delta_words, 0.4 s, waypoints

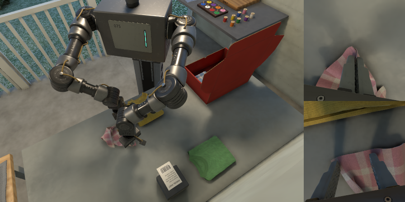R -226 978 541, 2 100 1, 55 0 -84, 50. L -158 952 382, -4 100 4, -72 0 -70, 2. Base. Camera 1777, -4 82 58, 100 5 0

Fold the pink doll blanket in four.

R down 4 tipaway 0 L right 0 tipaway 0 close 2 B500500500
